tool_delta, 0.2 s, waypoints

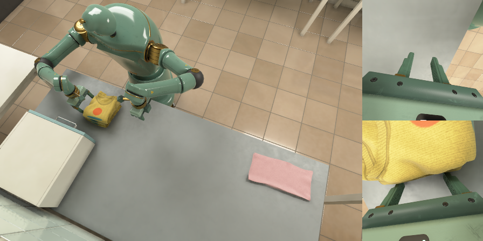R -544 1041 537, 25 96 -9, -38 1 -93, 90. L -200 926 428, 0 100 1, 40 -1 92, 40. Base. Camera 1060, -2 92 39, 100 2 0

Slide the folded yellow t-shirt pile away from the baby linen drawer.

R501500500 L500500500 B500500500
